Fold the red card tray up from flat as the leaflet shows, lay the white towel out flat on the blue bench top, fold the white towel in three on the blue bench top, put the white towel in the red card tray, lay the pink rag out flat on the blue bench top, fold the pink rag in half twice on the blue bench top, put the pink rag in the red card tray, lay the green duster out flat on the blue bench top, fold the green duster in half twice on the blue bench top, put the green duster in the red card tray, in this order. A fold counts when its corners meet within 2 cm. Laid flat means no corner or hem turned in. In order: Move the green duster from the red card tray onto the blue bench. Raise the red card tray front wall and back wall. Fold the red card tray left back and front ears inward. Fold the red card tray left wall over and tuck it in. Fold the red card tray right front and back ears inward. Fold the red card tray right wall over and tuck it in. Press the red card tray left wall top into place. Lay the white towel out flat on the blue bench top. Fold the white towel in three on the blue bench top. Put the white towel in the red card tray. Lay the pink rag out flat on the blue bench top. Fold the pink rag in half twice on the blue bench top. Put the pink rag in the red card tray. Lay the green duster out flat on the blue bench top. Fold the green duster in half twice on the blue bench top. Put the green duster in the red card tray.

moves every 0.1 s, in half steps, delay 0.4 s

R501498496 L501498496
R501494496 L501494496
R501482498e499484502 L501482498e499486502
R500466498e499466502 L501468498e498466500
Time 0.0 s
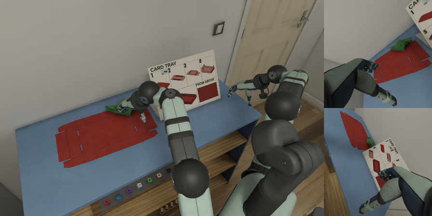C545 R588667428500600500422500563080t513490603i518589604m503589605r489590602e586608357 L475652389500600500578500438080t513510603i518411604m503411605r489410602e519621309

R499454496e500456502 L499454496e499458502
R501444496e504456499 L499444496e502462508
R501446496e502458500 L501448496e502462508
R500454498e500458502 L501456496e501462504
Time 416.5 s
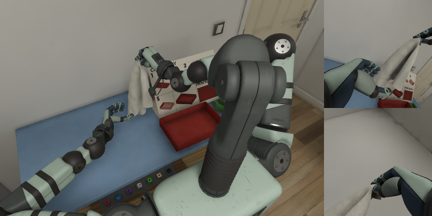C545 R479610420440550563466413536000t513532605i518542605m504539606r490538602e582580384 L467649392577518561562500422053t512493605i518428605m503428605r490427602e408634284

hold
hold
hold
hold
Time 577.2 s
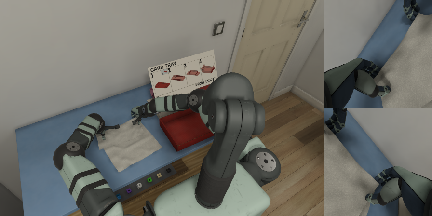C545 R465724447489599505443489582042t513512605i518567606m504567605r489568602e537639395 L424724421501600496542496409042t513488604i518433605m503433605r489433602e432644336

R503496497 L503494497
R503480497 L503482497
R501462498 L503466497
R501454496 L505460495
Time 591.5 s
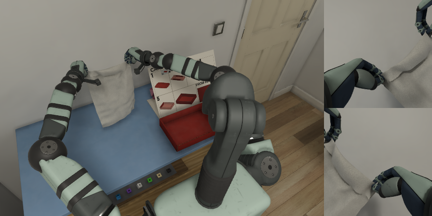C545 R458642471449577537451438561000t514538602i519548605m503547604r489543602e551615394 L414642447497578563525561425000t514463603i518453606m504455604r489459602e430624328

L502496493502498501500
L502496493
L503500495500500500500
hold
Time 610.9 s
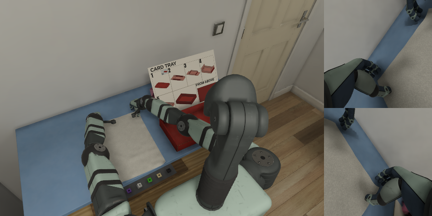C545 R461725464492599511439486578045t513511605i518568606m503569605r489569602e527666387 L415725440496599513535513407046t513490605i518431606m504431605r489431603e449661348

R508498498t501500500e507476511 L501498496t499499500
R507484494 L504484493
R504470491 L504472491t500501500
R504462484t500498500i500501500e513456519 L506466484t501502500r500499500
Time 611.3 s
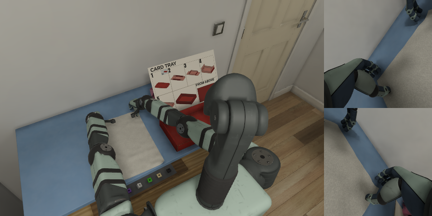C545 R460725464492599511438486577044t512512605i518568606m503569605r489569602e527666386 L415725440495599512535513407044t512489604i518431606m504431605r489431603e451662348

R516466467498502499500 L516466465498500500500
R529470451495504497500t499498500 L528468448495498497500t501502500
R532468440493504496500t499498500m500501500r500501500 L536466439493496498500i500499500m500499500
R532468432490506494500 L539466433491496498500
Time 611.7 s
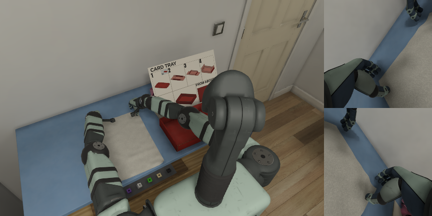C545 R460722463492599511438486577044t513512605i518568606m503569605r489569602e530653391 L415722440495599512535513407044t511488604i518431606m504431605r489431603e442655345

R532464432490506494500t500498500i500501500r500502500 L540466430491498496500t500502500i500498500m500498500r500499500
R535462434492506494500m500501500 L544466429491496496500t500501500i500499500m500499500
R535472435492506494500i500501500m500501500 L545476431491496496500t500502500i500499500m500499500r500498500
R535490435493504496500i500501500 L541492434493498496500
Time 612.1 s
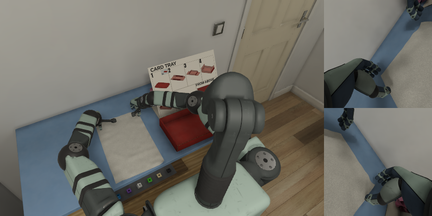C545 R466715453494600508441490580046t513510605i518569606m503569605r489569602e539635396 L421715429496600509537510408046t512490604i518431606m504431605r489430602e430644334

R534504438495502497500t500499500i500501500m500501500r500501500 L538506439493500498500i500499500m500499500
R534510438495502497500i500501500m500501500e517490504 L535508442493500498500e484500479
R536510437495502495500t500498500i500501500m500502500r500501500 L533506442493500498500t500501500i500499500m500499500r500499500
R537508435495502495500i500501500m500501500 L534508438495500497500i500499500m500499500
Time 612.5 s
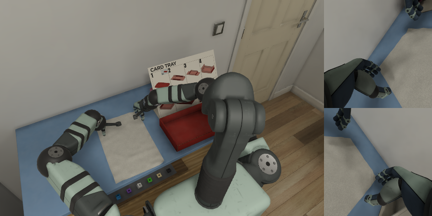C545 R473708438498600503444497583049t513509605i518570606m503570605r489571602e545623395 L429709414498600503540504408049t512492604i518430606m504430605r489429602e424637326

R539506434495502497500i500501500m500501500r500501500 L535508435495498497500i500499500m500498500
R537506435495502497500i500501500 L536510437493498498500i500499500m500499500
R536508437495502497500t500499500i500501500m500501500r500501500 L536508439493500498500t501501500i500499500m500499500r500499500
R534508440493502498500i500501500r500501500 L534506438495500497500i500499500e490502484
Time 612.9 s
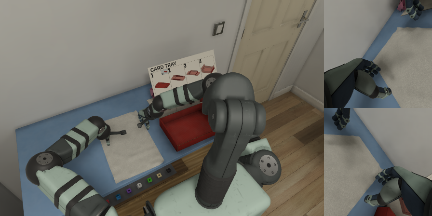C545 R480710425501600499445501584051t513508605i518571606m503571605r489572602e549619395 L437711401500600499540499408051t512493604i518429606m503429605r489428602e420636320

R526506456495500497500 L525504450496500499500
R511502479 L512502474t500501500
hold
hold
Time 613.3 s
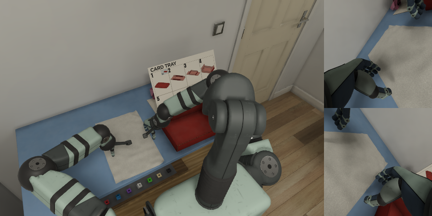C545 R488712411503600496447505584053t513507605i518572606m503572605r489573602e551616394 L444713387502600495541495409053t512493604i518428606m503428605r489427602e418635316

hold
L504498499
hold
R501496498
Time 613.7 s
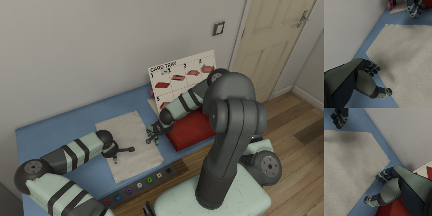C545 R490713407504600494447507584053t512506605i518572606m503572605r489573602e551615394 L446713382502600494541494409054t513494604i518428606m503428605r489427602e418635316

hold
hold
hold
R499514502502502501500 L495514505502500501500t500499500
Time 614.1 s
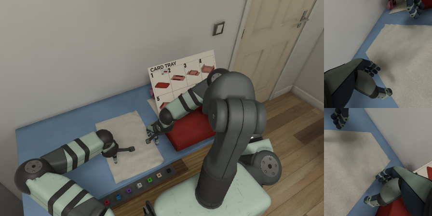C545 R490713407504600494447507584053t512506605i518572606m503572605r489573602e551615394 L446713383502600494541493409054t513494604i518428606m503428605r489427602e418635316

R495528505505504505500t500504500i500498500m500498500r500499500e483530506 L490528511507500502500i500501500m500501500r500501500
R491534506507506504500t500499500i500499500m500499500 L487534514509500502500t500496500
R491534506507506504500i500500499r500498500 L484534512509502504500t500491500i500504500m500503500r500502500
R492534508507504504500t500504500i500497500m500498500 L484532510509502504500t500499500i500499500m500501500
R492532508507504504500t500499500i500499500m500499500 L487530507507502502500i500501500
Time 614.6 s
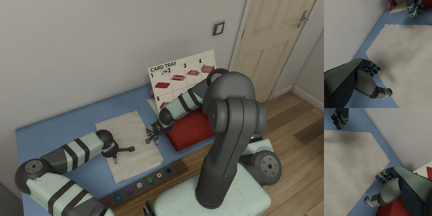C545 R490715407503600495447506585053t512506605i518572606m503572605r489573602e549618395 L446716384501600495541495409054t513494604i518428606m503428605r489427602e418637316

R497526505i500498501 L496526507
R502522501t500499500i500501500 L499522504502500501500
R504520501 L502520501
R502520501 L503522497
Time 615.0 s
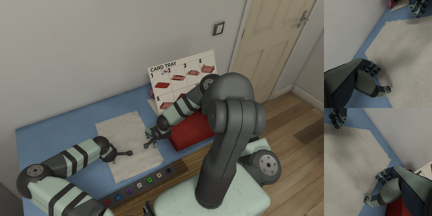C545 R487722409500600501450499587050t513508605i518570605m503571605r489571602e544624395 L442723387499600501540501408047t513489605i518429606m503429605r489429602e416643315

R502518500t500503500i500497500m500498500r500497500 L501524496
Rt501511499i500493499m500496499r500494500 Lt502498501i500501500m500502500r500502500
Rt502518498i500489499m500494499r500493500 Lt502495501i500502500r500505500
R503516503502500500500t502518498i500490499m500493499r500494500 Lt502488500i500506500m500503500r500506500
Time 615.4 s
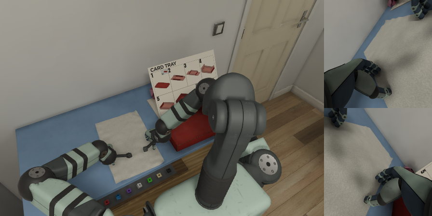C545 R487726410499600502451498587051t512506605i518571605m503570605r489571602e543627395 L441726388499600503540503408051t511493604i518430606m503429605r489429602e416644316

R503516503t502515499r500494500 Lt503481498i500509499m500504499
Rm500496500r500495500 Lt503480498i500509499m500505499
Rt501503500i500501500m500499500r500498500 Lt503479497i500507498m500506499r500503500
Rt501497501i500506501m500502501r500504500 Lt503486499i500504500r500505500
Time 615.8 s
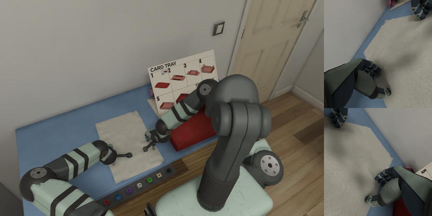C545 R487726409499600501451499587041t512511604i518562605m503566605r489565602e543627395 L442726388499600502540502408049t511492604i518431606m504431605r489432603e417644316

Rt501493501i500508501m500505501r500507500 Lt502494500m500504500r500506500
Rt501493501i500507501 Lt501501502i500500501r500506500
Rt501493501i500506500m500505500 Lt500503502m500502501
Rt501493501 Lt500504502r500503500
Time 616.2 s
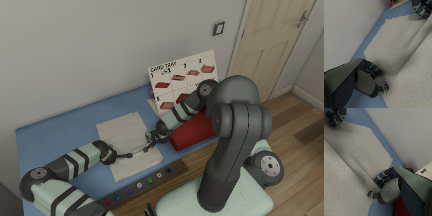C545 R487727409499600502451498587029t512519603i518559604m503562604r489560602e543627395 L442727388499600502540503408027t512478602i518441604m504436604r489436603e417645316

Rt501493501i500503500m500503500 Lr500503500
Rt501496501i500499500m500499500r500498500
Rt501502501i500498500m500499500r500496500 Lt500506502i500497501m500500501r500499500
Rt501508500i500494500m500497500r500496500 Lt500509502i500495501m500497501r500494500
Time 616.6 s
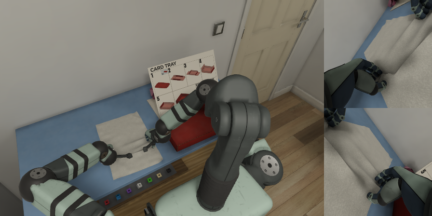C545 R487726410499600502451497587038t512516603i518567605m503567605r489567602e542627395 L441727388499600504540504408021t513474603i518443605m504439604r489442603e416645316

Rt502514498i500491499m500496500 Lt500511502i500493501m500496501r500491499
Rt502516497i500491499m500495499r500498500 Lt500512501i500493500m500495500
Rt502511498i500495499r500497500 Lt500515502i500494500
Rt500503500i500498500m500497500r500496500 Lt500516502i500495500m500496500
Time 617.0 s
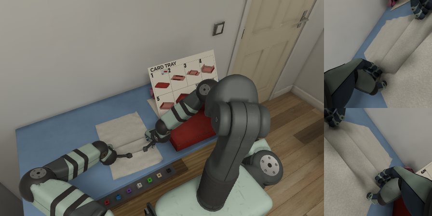C545 R487726410499600502451498587037t512516604i518566605m503567605r489564602e543627395 L441727388499600504540504408022t512475603i518441605m504439605r489442603e416645316

Rt500497502r500495500 Lt500517502i500495500
Rt499496502i500501501 Li500499500m500500501r500501500
Rt499493502i500502501m500500501r500499500 Lt501518502
Rt499489502i500503501m500501501r500504500 Lt500504502i500502500m500500501r500503500
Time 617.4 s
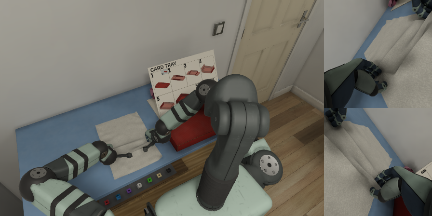C545 R486727411498600503451496587018t514529602i518558604m503562604r489561602e542628395 L441727389499600504540504408030t512477603i518435605m504435605r489435602e416645316

Rt499486502i500505501r500506500 Lt501494500i500506499m500502499r500503500
Rt499486502 Lt501487498i500509499m500503499
Rt499486502i500505501m500501501 Lt501488498i500508499m500504499r500502500
Ri500502501m500499501r500499500 Lm500504500r500502500
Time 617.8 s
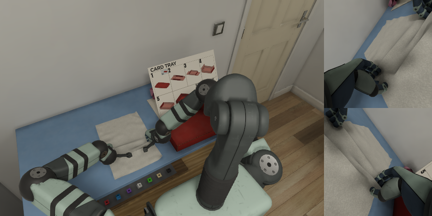C545 R486727411498600503451496587019t513528602i518558604m503562604r489559602e542627395 L441726389499600504540504408032t513479603i518434605m504435605r489436602e416645316

Rt500488503m500498501 Lt501495499i500505499m500504500r500503500
Rt500494502i500499500r500498500 Li500504500r500504500
Rt500496501i500499500r500496500 Lt500499500
Rt500504499i500494499m500498499r500493500 Lt500502502i500502501r500503500
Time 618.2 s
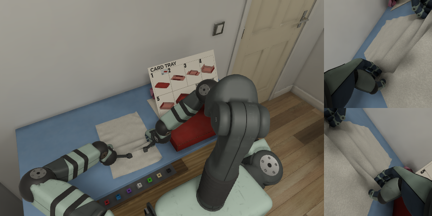C545 R486727410498600503451496587027t513522603i518562605m503562605r489563602e542627395 L441727389498600504540505408015t513467601i518442604m504439604r489439602e416645315

Rt501510498i500491498m500496499 Lt499504502i500501501
Rt501513497i500490498m500495499 Lm500501501
Rt501512497i500492498m500495499r500498500 Lt500499500i500505500m500503501r500502500
Rt501509498i500494499m500496500r500497500 Lt500498499m500503500
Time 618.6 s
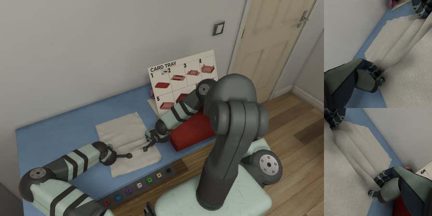C545 R486726411498600503451497587025t513522603i517560605m503561605r489559603e542627395 L441727389498600505540505408011t514466601i518443604m504441604r489443602e416645315

Ri500495499m500497500 Lt501494498i500507499m500504500
Rt500504499m500497500r500497500 Lt501493498i500507499m500504500r500502500
Ri500496499m500497500r500497500
Rt500504499 Li500506499m500503500
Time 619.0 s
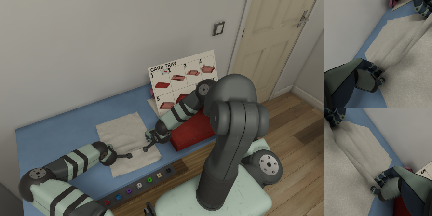C545 R486727411498600503451496587005t514535601i518551603m504555603r489554602e542628395 L441727389498600505540506408010t514466602i518444605m504442604r489445602e416645315

Ri500496500r500498500 Lt500496499i499506499r500502500
Ri499496500m500498501 Lm500503500
Rt500505498i499495499r500498500
Ri499494499m500497500 Lt500495498i500507498m500503499r500501500
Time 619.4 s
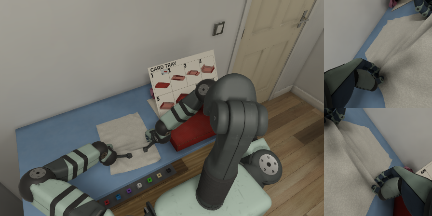C545 R486727411498600503451496587001t514536601i518549603m504552603r489550603e542628395 L441727389498600505540506408003t514461601i518447604m504445604r489447602e416645315

Rt501506498m500497500r500498500 Lm500504499r500501500
hold
Rt501507498m500497500r500498500
Ri500494498
Rt501508497m500497499
Ri500493498r500499500
Rm500496499
Rm500498500
Rt501508497
Ri500492498m500499500r500499500
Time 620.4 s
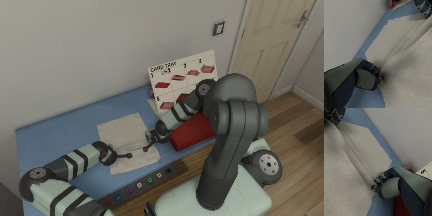C545 R486727411498600503451496587000t513536602i517548604m503550604r489546603e542627395 L441727389498600505540505408002t514461601i517447604m503445604r489449602e416645315

Rt501512495i500490497m500498499 Lt501492497i500508498m500504499
R505512497t502518492i500487495m500496499 L504516491t502486493i500512496m500506498
R503508495t502519490i499486494m500496498r500499500 L503512489
R503506495 L504510491t502486492i499513496m500507498r500501500
R503502495t502519490i498485494m500496499r500498500 L502508491
L502506491t502485492
Rt503519490m501496499 Li500513495
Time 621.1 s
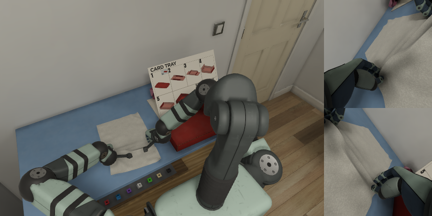C545 R487727411498600503452496587000t514537602i518548605m503545603r489545603e543627395 L441727389498600505540505408001t514460601i518447604m503445604r489449602e416645315

Rt503520490i501484494 Lt502485492m500507498r500501500
R504502499m501496498
R504494499r500499500 L503500495i499513495
R504484499 L501492496e500500500
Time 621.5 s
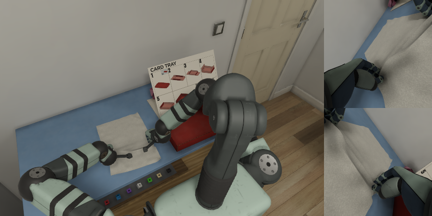C545 R486727410498600503451497587000t512537602i515548605m503545603r489543603e542627395 L441727388498600504539504408001t514460601i517448604m503446604r489450602e416644315

R501476498t503521489m500495498 L501486498m501507498
R501472496i503483493 L501482498i499514495r500501500
R501472498 L501482498t502485492
R502478500 L503484497
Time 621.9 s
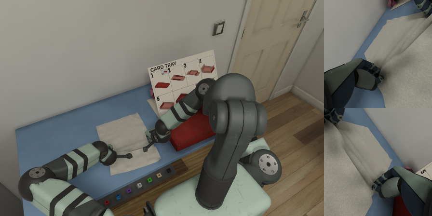C545 R487726410499600502451498587000t513537602i514548605m503545603r489543603e543626395 L441726388498600503539503408000t514460601i518448604m503447604r489450602e416644315

R502488500 L502490500t502484492m500506497
Rr500499500
Lr500501500
Li500515495
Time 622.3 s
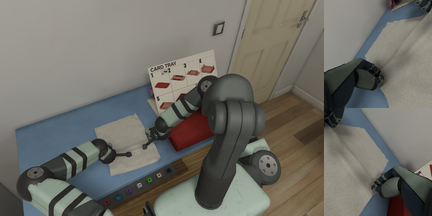C545 R486720410499600502451497587000t512537602i513548605m503544604r489542603e544622394 L441723387499600503539503408000t514460601i517448605m504448605r489451602e416642314

Lt502484491m500507497
R503498497
Li499515494r500501500
Lt501483491
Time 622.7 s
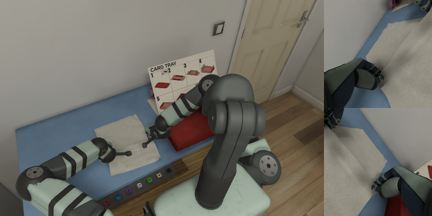C545 R486719410499600502451498587000t513537602i514548605m503544604r489541603e545621394 L441722388499600503539503408000t514460601i517448605m503448605r489452602e416642314

hold
R502492501 L502492500
R501472506501498504500e520490507 L501470504504500499500
R499452511502496508500 L500450508506502499500
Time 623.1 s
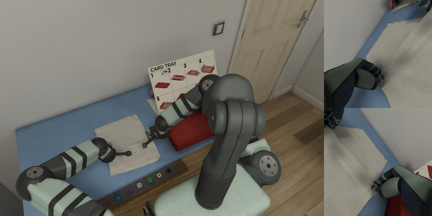C545 R486719410499600502451498587000t513537602i514548605m503544604r489541603e545621394 L441722388499600503539503408000t514460601i518448605m503448604r489453602e416642314

R499442513502494508500 L500440508506502499500
R497442511501494506500 L500440506506502499500e496482483
R495442512503496505500 L496442507508502498500
R493442514504496507500 L490442511508502498500
R493446514502496508500 L492446510506502499500
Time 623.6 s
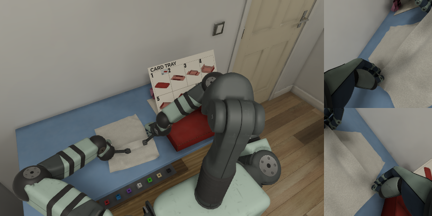C545 R486712412496600503450495586000t513537602i514548605m503544604r489541603e550617394 L441715389500600505539505408000t514460601i518448605m503448604r489453602e416637312

R494448516501496506500 L493446512506502499500
R492450518503496505500 L494446516506502499500
R491448521504496507500 L494448518506500500500
R490448519504496507500 L494450518506500500500
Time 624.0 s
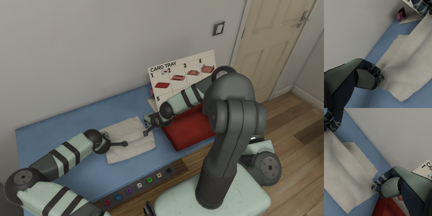C545 R484700415491599505447491584000t513537602i514548605m503545604r489541603e556610393 L439702391501599511538510408000t515460601i518448605m503448604r489453602e415633308

R492448518503496505500 L494448518508502498500
R493450514501496506500 L495450514508502498500e500494494
R493448512501496506500 L496448509506502500500
R498450507501498504500 L497452505504502499500
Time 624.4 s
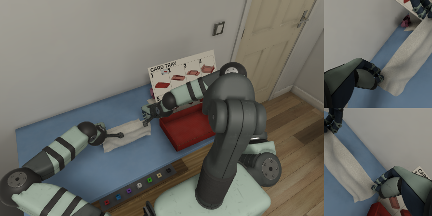C545 R481688419486599507445487582000t513537602i514548605m503545604r489541603e561606391 L437691395502599515537513408000t515460601i518448605m503448604r489453602e416629306

R500450502500498502500e514490497 L500454502
R501454498500498502500 L503458497500502500500
R505456495499498502500 L507460494500502500500
R509462487 L510466489500502498500
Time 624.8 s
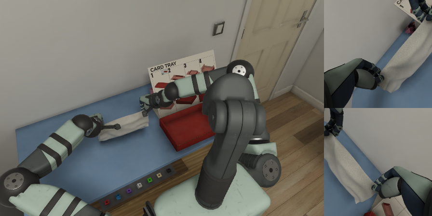C545 R479677423482598508443483581000t513537602i514548605m503545604r489541603e565603389 L436680399503598520536518408000t515460601i518448605m503448604r489453602e416626304

R514468480 L514472482
R518476473495498497500 L516480473495500497500
R520484466493498496500 L519486468491500496500
R524492463492500494500 L524492463491500496500
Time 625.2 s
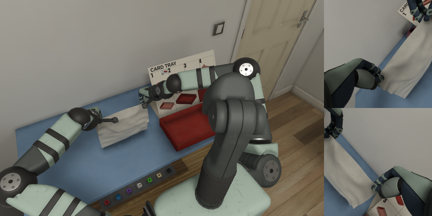C545 R479667422480598507442483580000t513537602i514548605m503545604r489541603e568600388 L436671398504598520535517408000t515460601i518448605m503448604r489453602e417622303

R527498460490500494500 L529496460491500496500e500496494
R526502454490500494500 L528500456489500497500
R523502453492500492500 L526502456489500497500
R523500453492500492500 L526500454491500496500
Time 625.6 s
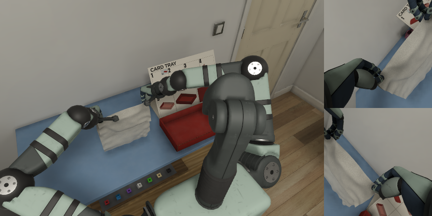C545 R483663416483598503441487580000t513537602i514548605m503545604r489541603e572597385 L440668392507598516535513407000t515460601i518448605m503448604r489453602e417619300

R525500452490500494500 L525500450491500496500
R528502454490500494500 L525500452489500497500e507478480
R529504458492500494500 L526502456489500497500e512470481
R526504463492500494500 L527502458489500497500
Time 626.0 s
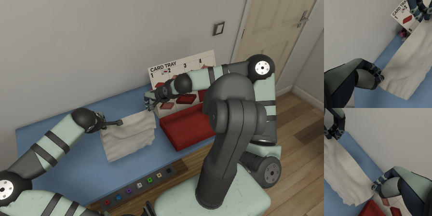C545 R488664406488599496441496580000t513537602i514548605m503545604r489541603e574594382 L445668383510599509535505406000t515460601i518448605m503448604r489453602e417618297

R522502466492500494500 L523502461491500496500
R518502467493500496500 L518502467493500498500
R515502469495500495500 L516504473494502500500e506490490
R515502476497500497500 L515504478496502499500
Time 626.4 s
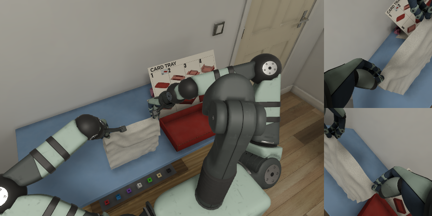C545 R494664397492599490441503581000t513537602i514548605m503545604r489541603e577592380 L451668373512599501535497406000t515460601i518448605m503448604r489453602e419613293

R512502481498500499500 L514502482496500499500
R508500490498500499500 L507500488
hold
hold
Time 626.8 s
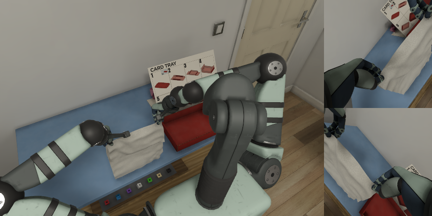C545 R498665390496599486441509580000t513537602i514548605m503545604r489541603e579591378 L454669366514599496534491406000t515460601i518448605m503448604r489453602e420611290

hold
hold
hold
hold
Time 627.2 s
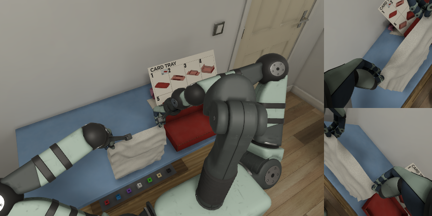C545 R499665388497599484441511580000t513537602i514548605m503545604r489541603e579591378 L455670364514599494535490407000t515460601i518448605m503448604r489453602e420611290

hold
hold
hold
R501498498
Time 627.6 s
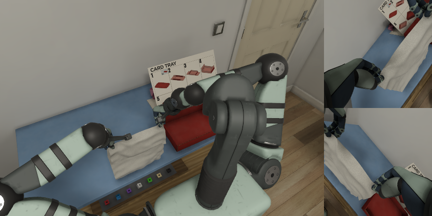C545 R499665388497599484441511580000t513537602i514548605m503545604r489541603e579591378 L455670364514599494535490407000t515460601i518448605m503448604r489453602e420611290

hold
hold
hold
hold
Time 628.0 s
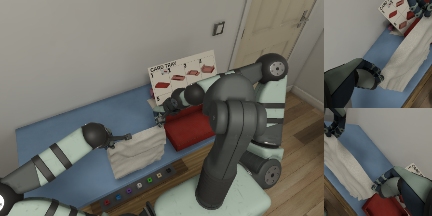C545 R499665388497599484441511580000t513537602i514548605m503545604r489541603e579591378 L455670364514599494535490407000t515460601i518448605m503448604r489453602e420611290

hold
hold
hold
hold
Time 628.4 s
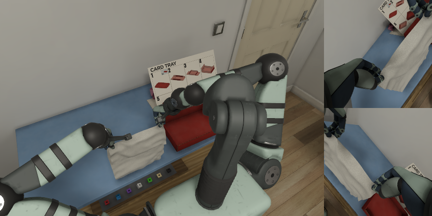C545 R499665388497599484441511580000t513537602i514548605m503545604r489541603e579591378 L455670364514599494535490407000t515460601i518448605m503448604r489453602e420611290

R502510500500500502500 L500510502502500500500
R500522502503500503500 L499522504504500499500
R499528504e488514519 L497528505
R499530504502500501500 L497526505502498500500
R498528507503500503500 L498526507504498499500
R496526509503500503500 L496526509504500501500
R495528514505500503500 L493524512505500503500
